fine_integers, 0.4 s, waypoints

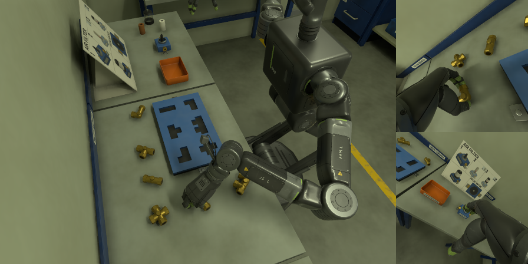R 254 -459 225, 0 0 -100, 100 0 0, 96, tips 15 -12 123, 21 106 124, 4 106 125, -13 107 122, -28 104 102. L 522 330 21, 0 0 -100, -96 -30 0, 38, tips 15 -19 124, 23 -72 125, 6 -72 125, -10 -40 61, -21 -40 55. Camera 610 658 835, -17 -58 -80, -96 28 -1
25394,-45944,22472,-22209,-22209,7,9600,1496,-1197,12309,2110,10566,12424,396,10619,12530,-1253,10669,12162,-2815,10436,10222,52195,33035,2128,25287,-18642,-10,3818,1516,-1922,12428,2316,-7235,12517,570,-7244,12508,-972,-4028,6139,-2087,-3982,5536

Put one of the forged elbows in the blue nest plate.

25392,-45952,22469,-22210,-22198,29,9600,1493,-1192,12310,2112,10562,12425,393,10616,12531,-1256,10666,12164,-2816,10434,10224,52165,33014,2405,25290,-18635,-9,2317,1807,-5007,11525,2172,-5770,12119,526,-5680,11983,-966,-4116,5681,-2117,-4059,5226
